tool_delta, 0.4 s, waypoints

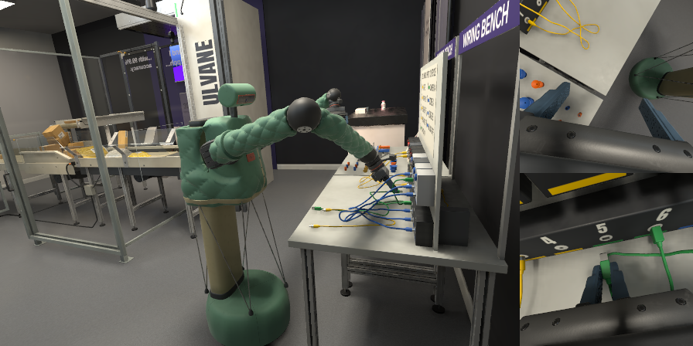R 576 459 1288, 53 82 -22, -39 0 -92, 14. L 459 210 1832, -5 91 -42, -99 0 10, 110. Base. Camera 1374, -2 24 97, 100 10 0

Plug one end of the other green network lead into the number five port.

R497506520499500502486 L500501500 B500500500
